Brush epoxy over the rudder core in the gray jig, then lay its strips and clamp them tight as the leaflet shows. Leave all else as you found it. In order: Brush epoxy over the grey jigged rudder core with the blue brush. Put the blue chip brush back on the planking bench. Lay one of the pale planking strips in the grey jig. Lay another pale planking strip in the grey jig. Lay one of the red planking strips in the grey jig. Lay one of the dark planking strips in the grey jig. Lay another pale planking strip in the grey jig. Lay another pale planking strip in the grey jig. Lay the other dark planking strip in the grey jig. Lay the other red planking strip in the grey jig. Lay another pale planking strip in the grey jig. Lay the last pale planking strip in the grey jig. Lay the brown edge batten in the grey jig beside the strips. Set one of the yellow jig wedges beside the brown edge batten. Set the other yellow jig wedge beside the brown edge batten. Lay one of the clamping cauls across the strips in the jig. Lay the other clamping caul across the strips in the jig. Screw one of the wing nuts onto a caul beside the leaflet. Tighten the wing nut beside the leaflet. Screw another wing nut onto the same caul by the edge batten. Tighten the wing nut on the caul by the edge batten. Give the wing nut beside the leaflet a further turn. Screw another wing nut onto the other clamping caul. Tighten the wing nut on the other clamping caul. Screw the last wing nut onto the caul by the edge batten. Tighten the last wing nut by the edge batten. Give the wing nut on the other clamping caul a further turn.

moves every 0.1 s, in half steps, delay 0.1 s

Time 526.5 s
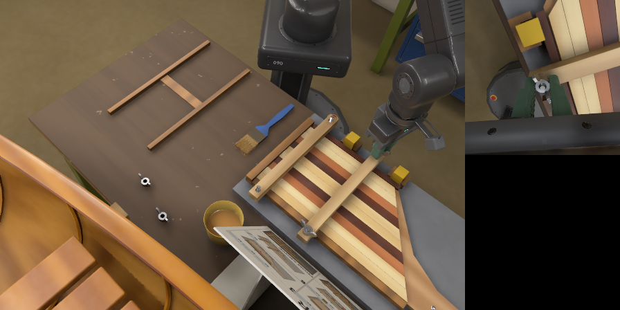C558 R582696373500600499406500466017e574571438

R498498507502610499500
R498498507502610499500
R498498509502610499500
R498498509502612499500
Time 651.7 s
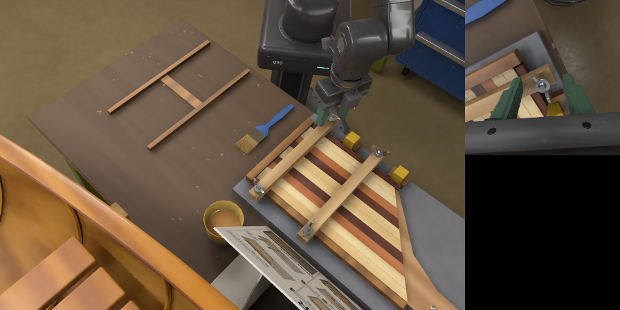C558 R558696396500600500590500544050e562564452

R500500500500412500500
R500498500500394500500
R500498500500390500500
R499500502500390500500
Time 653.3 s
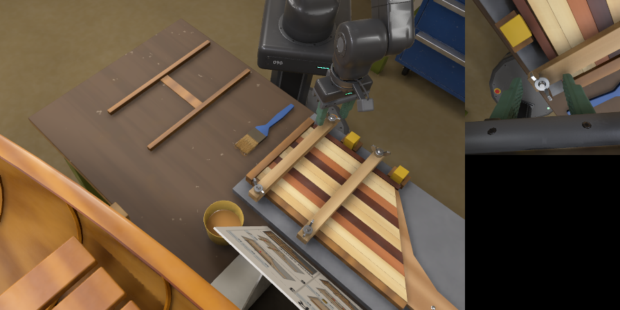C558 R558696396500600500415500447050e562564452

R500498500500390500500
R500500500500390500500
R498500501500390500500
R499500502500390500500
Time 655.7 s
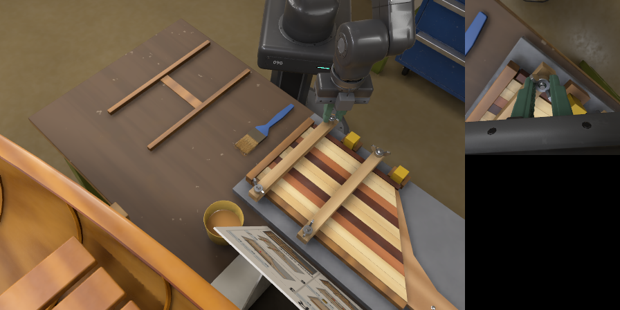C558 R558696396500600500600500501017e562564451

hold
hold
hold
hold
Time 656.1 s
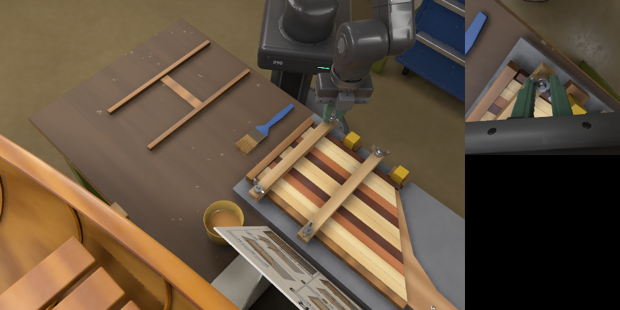C558 R558696396500600500600500501017e562564451

R499498502500546500504
R499498502500594500500
R499498502500610500500
R499498502500610500500
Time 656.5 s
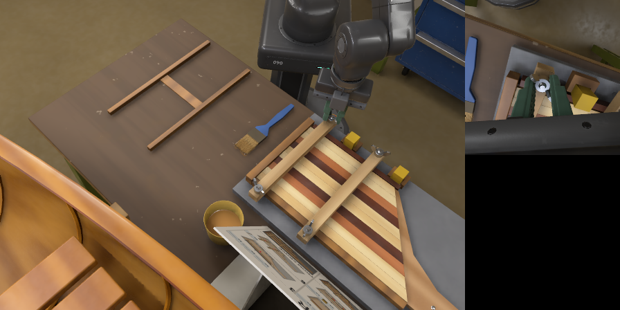C558 R558697396500600500586500449017e562564451

R499498502500612500500
R497498503500612500500
R497498503501612502500
R497498503501612502500
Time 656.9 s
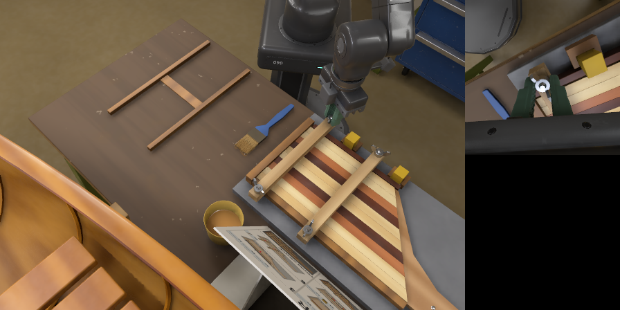C558 R558697396500600500520500402017e562564451

R497498503501612502500
R497498505501612502500
R497498505500612500500
R497498505500612500500
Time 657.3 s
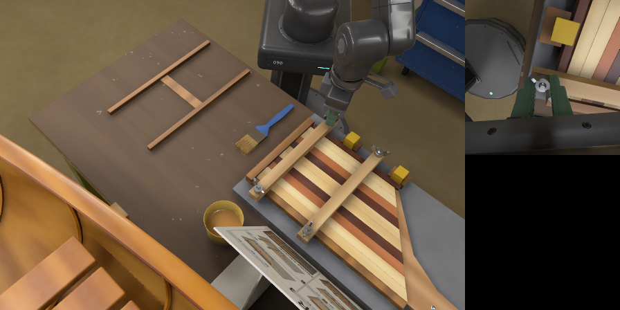C558 R558697396500600500440500420017e562564452

R497498505501610502500
R497498505502610501500
R497498505502612499500
R497498505500612500500
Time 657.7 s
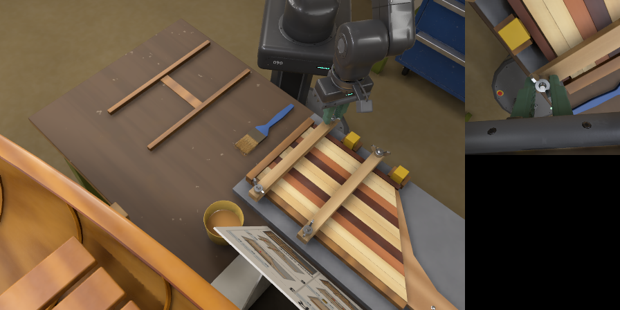C558 R558697396500600500400500490017e562564451

R497498505500612500500
R499498504500612500500
R499496504500612500500
R499496504500612500500
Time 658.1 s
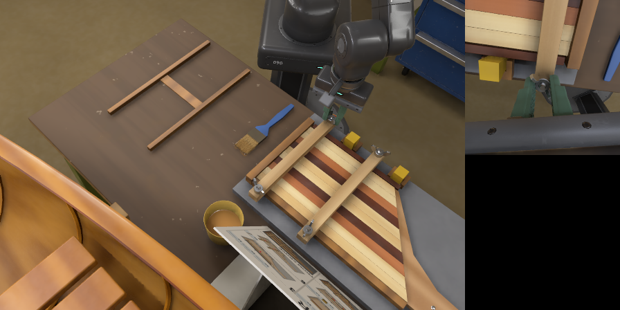C558 R558697396500600500426500567017e562564451

R499496504500612500500
R499496504500612500500
R499496504500612500500
R499496504500612500500
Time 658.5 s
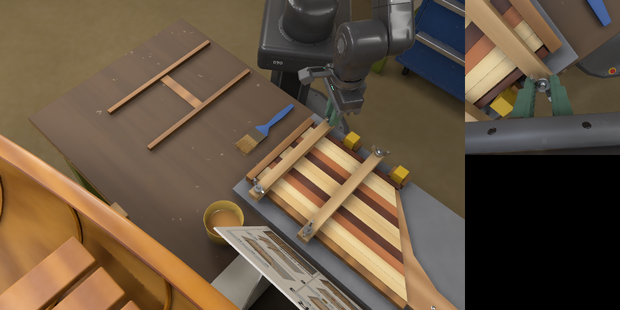C558 R558697396500600500501500600017e562564451

R499496504500612500500
R499496504500612500500
R499496504500610500500
R499496502500604500533
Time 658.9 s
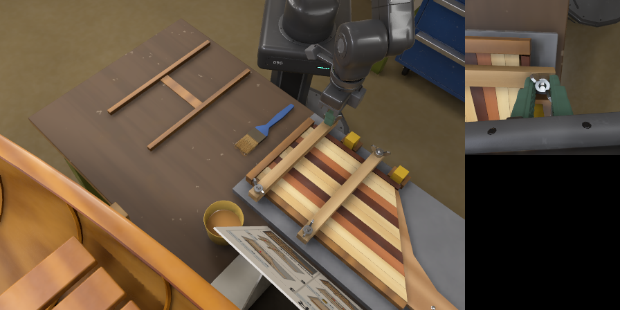C558 R558697396500600500575500567017e562564451

R499496502500564500500
R499496502500522500500
hold
hold
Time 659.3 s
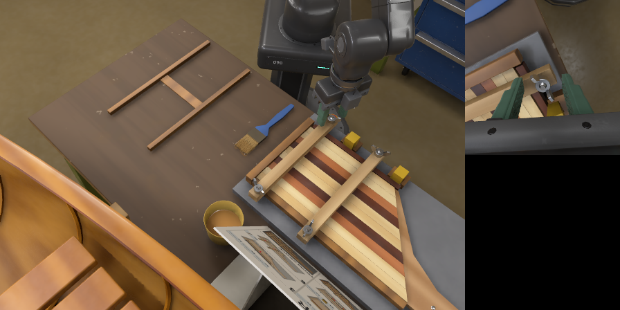C558 R558696396500600500590500543050e562564452

hold
hold
hold
hold
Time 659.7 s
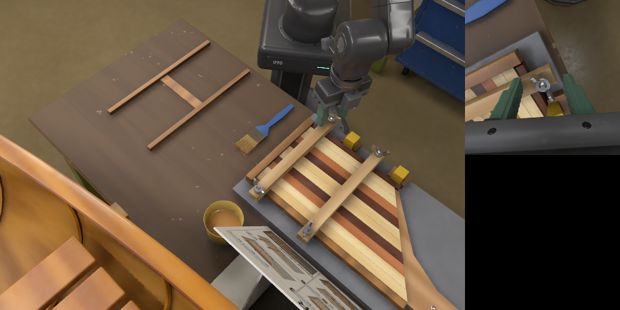C558 R558696396500600500590500543050e562564452

hold
hold
hold
hold
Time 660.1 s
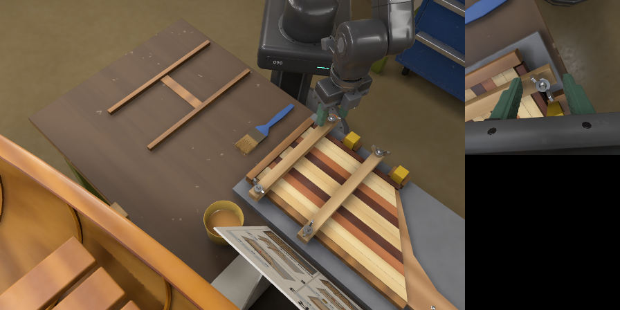C558 R558696396500600500590500543050e562564452

hold
hold
hold
hold
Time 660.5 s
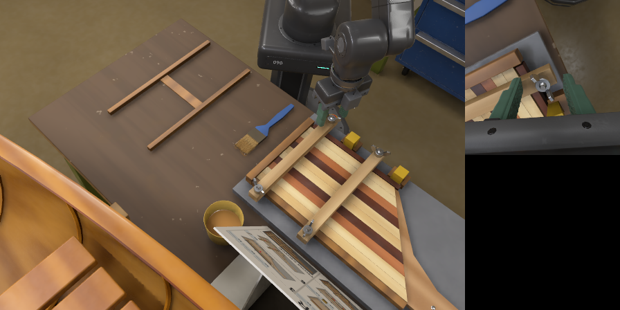C558 R558696396500600500590500543050e562564452

hold
hold
hold
hold
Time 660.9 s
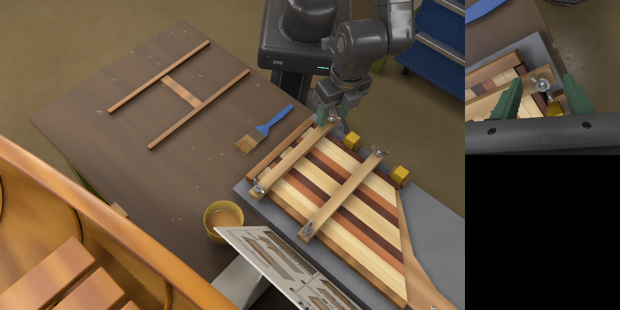C558 R558696396500600500590500543050e562564452

hold
hold
hold
hold
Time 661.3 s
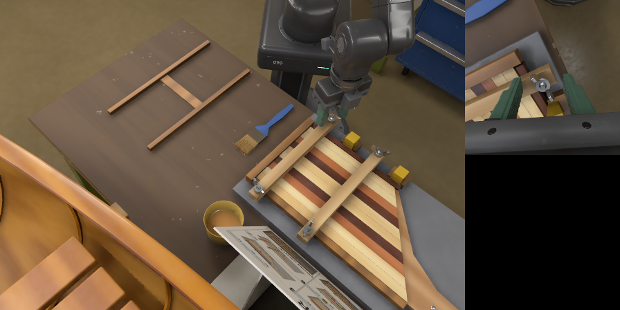C558 R558696396500600500590500543050e562564452

hold
hold
R501500502500456500500
R501500502500412500500
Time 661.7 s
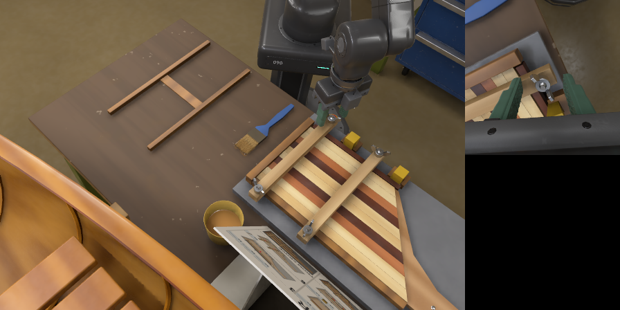C558 R558696396500600500584500554050e562564452

R499498502500398500500
R499498502500398500500
R500500500500396500500
R500500500500396500500
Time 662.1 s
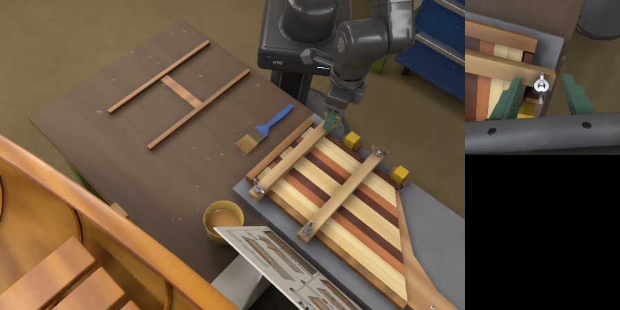C558 R558696396500600500522500598050e562564452

R498498501500398500500
R499498502502398499500
R501500502502396499500
R500500500499396498500
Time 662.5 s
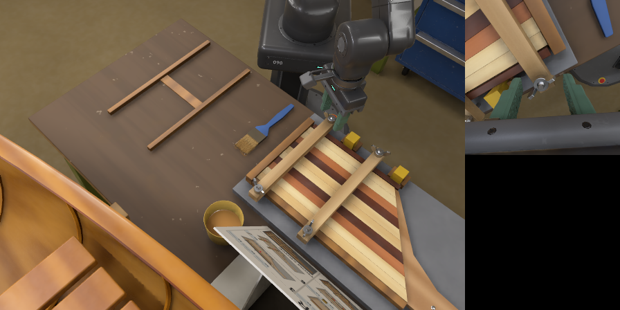C558 R558696396500600501447499585050e562564451

R501498502499396498500
R499498502500396500500
R499500502500398500500
R500500500500398500500
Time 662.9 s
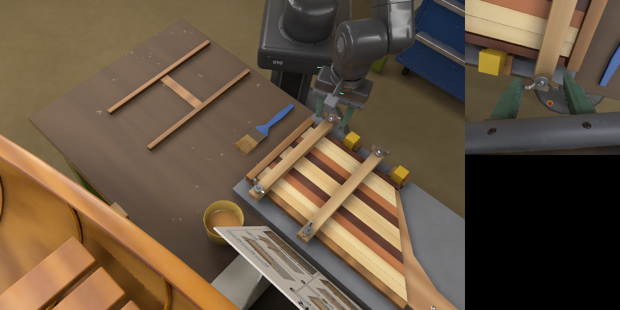C558 R558696396500600500403500522050e562564452

R500500500500396500500
R501498502500404500460
R499498502500440500460
R499500502500476500460
